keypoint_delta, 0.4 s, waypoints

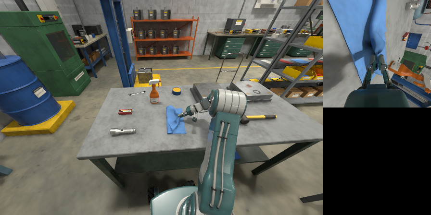R 136 583 550, -80 60 1, -60 -80 1, 4. Base. Head -8 42. Camera 630, 0 67 74, 100 0 0

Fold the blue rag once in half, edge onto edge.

R508504500500499500505507500 B500500500
